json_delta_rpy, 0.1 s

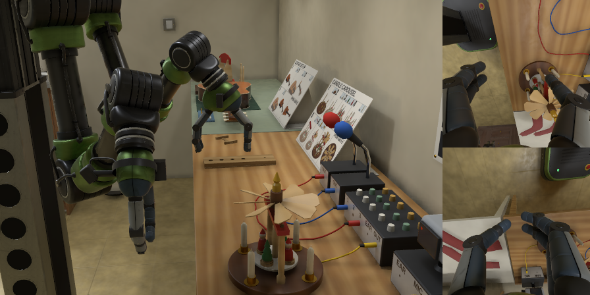R 263 -542 213, 0 0 -100, 0 100 0, 16, tips 0 -17 146, 12 16 146, -12 16 147. L 423 -167 243, 0 -1 -100, 98 -21 0, 99, tips 0 59 145, 12 -58 147, -12 -58 147. Base. Camera 353 -1191 576, 6 95 -31, 100 -7 -2

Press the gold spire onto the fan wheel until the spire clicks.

{"left": {"position": {"x": -3.9, "y": 1.7, "z": 0.1}, "rotation": {"roll": -0.2, "pitch": 0.0, "yaw": 0.3}}}
